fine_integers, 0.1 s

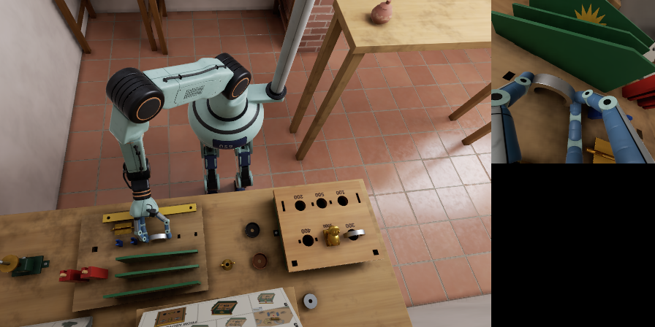R 440 -332 857, 83 1 -56, 2 -100 1, 43, tips 0 -72 145, 7 5 145, -4 7 145. Base. Camera 655 -81 1870, -42 12 -90, 13 99 7
44047,-33176,85666,-27750,-306,-14692,4261,0,-7155,14532,699,456,14457,-378,707,14460,0,0,0

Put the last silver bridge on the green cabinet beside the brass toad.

43950,-33199,85765,-27756,-300,-14687,2795,0,-4780,14731,-929,-500,13339,1029,-598,13254,7,1,-3
